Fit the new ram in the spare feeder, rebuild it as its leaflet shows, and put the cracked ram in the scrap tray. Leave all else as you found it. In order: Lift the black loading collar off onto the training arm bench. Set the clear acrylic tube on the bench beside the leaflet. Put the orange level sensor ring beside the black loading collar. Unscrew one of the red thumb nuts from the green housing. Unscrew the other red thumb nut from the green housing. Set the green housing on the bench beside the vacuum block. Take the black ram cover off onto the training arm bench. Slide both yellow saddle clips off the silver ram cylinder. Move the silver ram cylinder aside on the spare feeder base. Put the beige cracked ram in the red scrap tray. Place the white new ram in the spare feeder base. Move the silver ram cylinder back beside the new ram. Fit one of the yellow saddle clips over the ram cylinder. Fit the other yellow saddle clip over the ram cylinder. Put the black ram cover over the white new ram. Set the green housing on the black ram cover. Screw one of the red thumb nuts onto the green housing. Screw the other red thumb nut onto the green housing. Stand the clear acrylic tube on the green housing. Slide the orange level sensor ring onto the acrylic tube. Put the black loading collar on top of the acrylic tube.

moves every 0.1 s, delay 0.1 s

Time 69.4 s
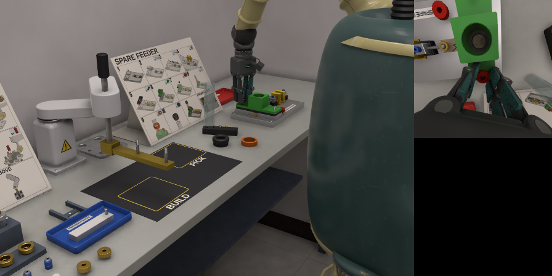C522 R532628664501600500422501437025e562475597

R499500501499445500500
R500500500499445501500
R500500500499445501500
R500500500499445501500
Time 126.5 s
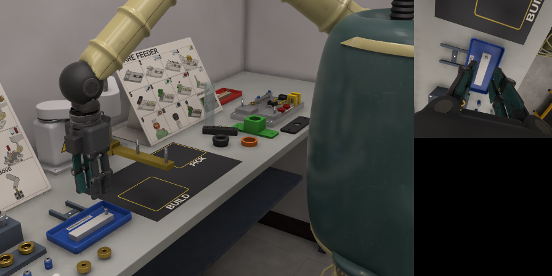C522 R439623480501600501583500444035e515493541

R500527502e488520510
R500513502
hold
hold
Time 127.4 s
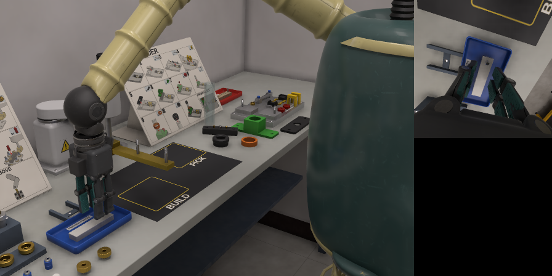C522 R439633480500600501582500443035e509502544

R505497505
R503515504
R501526501
R500523500e491515503
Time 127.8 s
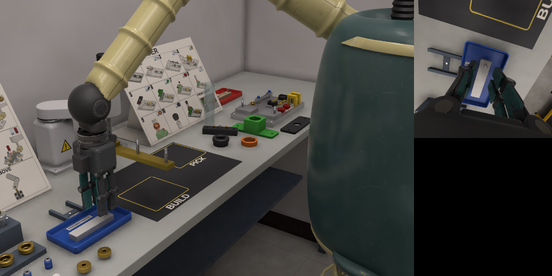C522 R441634482500600500582500443035e510501545

R500512500500499500500e494513509
R501504501e497506506
hold
hold
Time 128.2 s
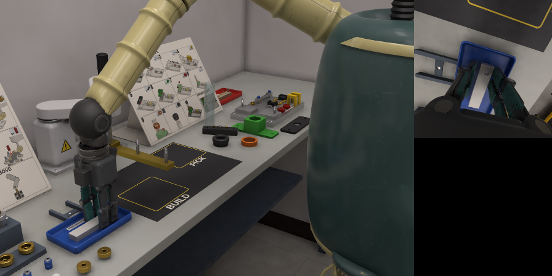C522 R440640483500600500583500444035e507506547

hold
hold
R501500499500501500479
hold
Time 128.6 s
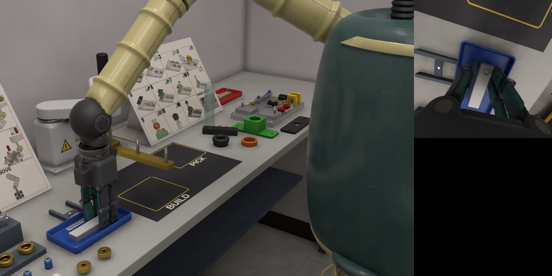C522 R441640482500600500583500444035e507506547

hold
hold
R500498501
R500489500
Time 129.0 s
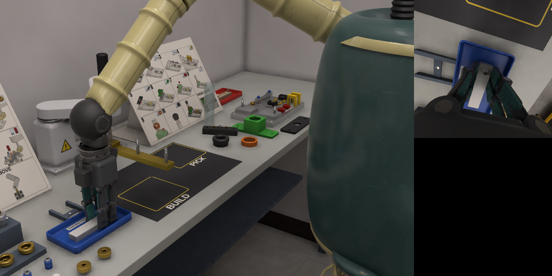C522 R441640482500600501582500443025e507506546

R500477500
R500462500
R500452499
R500446499e518478511
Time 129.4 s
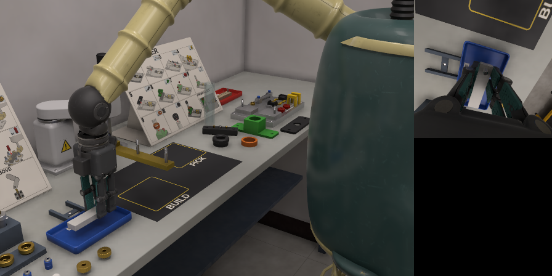C522 R441631482500600501582500443025e511500548

R500446500
R500445502
R503445505
R511455517e524479521
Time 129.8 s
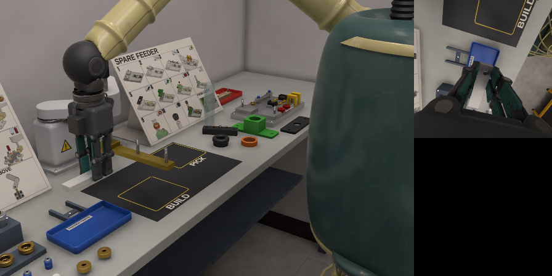C522 R441607482500600500582500443025e519490552

R519467530
R525484542
R528497548
R530503548e528493540
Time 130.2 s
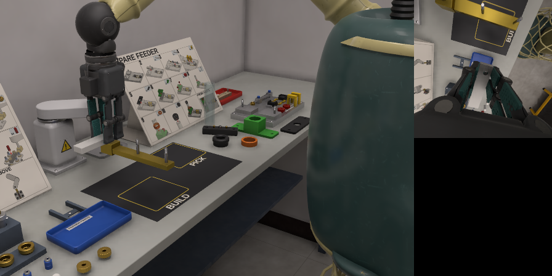C522 R448593494500600500582500443025e531481563

R531504548
R531504548
R531504548
R530505547e532498537
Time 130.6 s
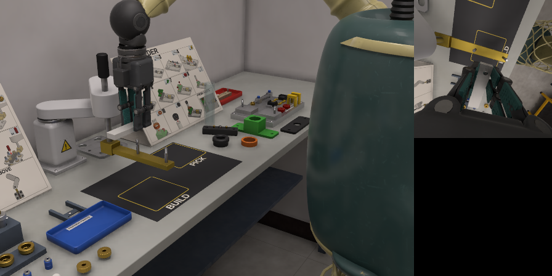C522 R461594515500600500582500443025e544477579

R529506547
R528506548
R529505547
R529505546e535504533
